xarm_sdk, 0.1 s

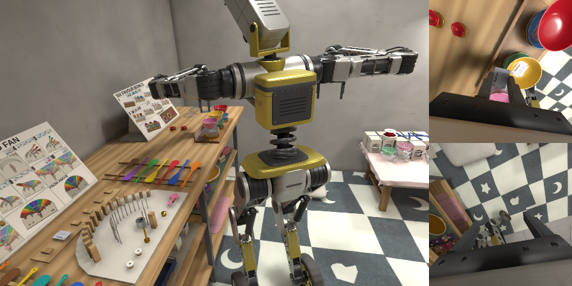R 266 -420 166, 0 -1 -100, -60 -80 0, 95. L 482 173 130, -1 0 -100, -21 -98 1, 30. Base. Camera -824 396 552, 89 -17 -43, -23 -97 -9
right.set_servo_cartesian([265.6, -420.3, 166.5, 179.9, -0.4, -36.8])
right.set_gripper_position(731)
left.set_servo_cartesian([482.0, 173.3, 129.7, 179.6, 0.7, -12.0])
left.set_gripper_position(234)
base.move(0.0, 0.0, 0.0)

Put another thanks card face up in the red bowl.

right.set_servo_cartesian([265.5, -420.4, 166.4, 179.9, -0.3, -36.8])
left.set_servo_cartesian([519.3, 132.2, 129.7, 179.9, 0.3, -18.5])
left.set_gripper_position(204)
